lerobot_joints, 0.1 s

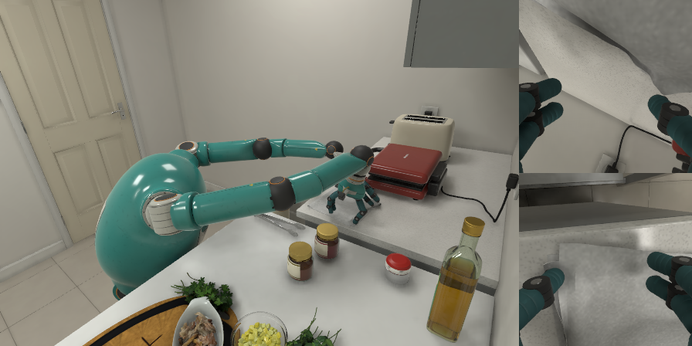R joints 122 40 -78 40 -73 100 74, 651 -134 26, -13 14 -98, -69 70 19, 71, tips 0 -45 145, 12 43 145, -12 44 146. L joints 118 24 -70 34 -72 46 93, 775 -102 54, 45 -64 -62, 53 75 -39, 75, tips 0 46 146, 12 -45 147, -12 -45 147. Torso joints 373. Camera 304 -970 614, 6 90 -43, 99 -10 -7
{"right_j1.pos": 122.3, "right_j2.pos": 39.7, "right_j3.pos": -77.7, "right_j4.pos": 39.9, "right_j5.pos": -73.0, "right_j6.pos": 99.6, "right_j7.pos": 74.4, "right_grip.pos": 56, "right_thumb_x.pos": 0.0, "right_thumb_y.pos": -44.8, "right_thumb_z.pos": 145.1, "right_index_x.pos": 11.5, "right_index_y.pos": 43.1, "right_index_z.pos": 145.5, "right_middle_x.pos": -11.5, "right_middle_y.pos": 43.7, "right_middle_z.pos": 146.0, "left_j1.pos": 118.3, "left_j2.pos": 24.3, "left_j3.pos": -69.5, "left_j4.pos": 34.5, "left_j5.pos": -72.3, "left_j6.pos": 46.1, "left_j7.pos": 92.7, "left_grip.pos": 59, "left_thumb_x.pos": 0.0, "left_thumb_y.pos": 46.3, "left_thumb_z.pos": 145.8, "left_index_x.pos": 11.5, "left_index_y.pos": -45.4, "left_index_z.pos": 146.8, "left_middle_x.pos": -11.5, "left_middle_y.pos": -45.5, "left_middle_z.pos": 146.6, "t1.pos": 373.1}

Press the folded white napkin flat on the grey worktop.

{"right_j1.pos": 122.2, "right_j2.pos": 39.6, "right_j3.pos": -77.6, "right_j4.pos": 39.7, "right_j5.pos": -72.9, "right_j6.pos": 99.6, "right_j7.pos": 74.3, "right_grip.pos": 56, "right_thumb_x.pos": 0.0, "right_thumb_y.pos": -44.2, "right_thumb_z.pos": 144.3, "right_index_x.pos": 11.5, "right_index_y.pos": 43.0, "right_index_z.pos": 145.2, "right_middle_x.pos": -11.5, "right_middle_y.pos": 43.2, "right_middle_z.pos": 145.9, "left_j1.pos": 117.5, "left_j2.pos": 23.8, "left_j3.pos": -69.4, "left_j4.pos": 34.0, "left_j5.pos": -72.2, "left_j6.pos": 45.6, "left_j7.pos": 91.9, "left_grip.pos": 59, "left_thumb_x.pos": 0.0, "left_thumb_y.pos": 46.6, "left_thumb_z.pos": 145.8, "left_index_x.pos": 11.5, "left_index_y.pos": -45.3, "left_index_z.pos": 146.8, "left_middle_x.pos": -11.5, "left_middle_y.pos": -45.3, "left_middle_z.pos": 146.7, "t1.pos": 373.0}
